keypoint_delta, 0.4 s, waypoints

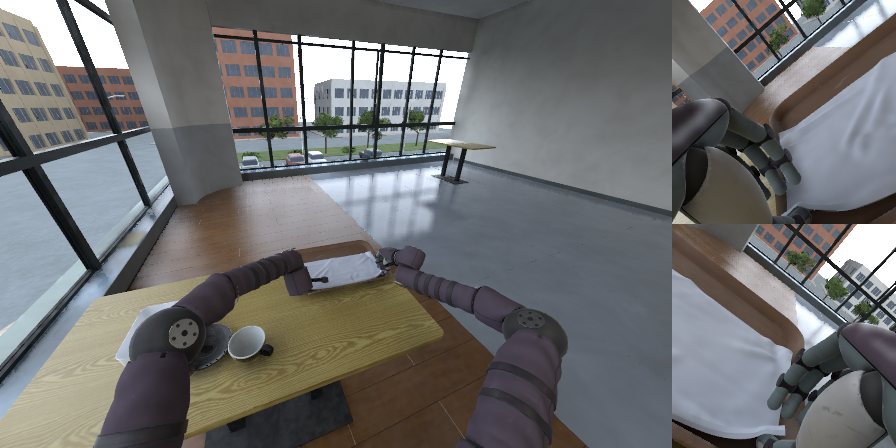R 202 646 796, -9 95 30, -25 -31 92, 20, tips 15 24 140, 21 59 140, 4 59 140, -13 60 136, -28 63 121. L -146 643 700, -9 94 34, 24 35 -91, 20, tips 15 -25 139, 21 -60 140, 4 -60 140, -13 -60 135, -27 -62 121. Camera 677, 0 47 89, 100 0 0

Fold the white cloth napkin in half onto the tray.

R502472492499498503502501495t500500500i500500500m500500500r500500500l500500500 L503475490501502493498498505t499507501i499500501m500500501r500500500l500499500
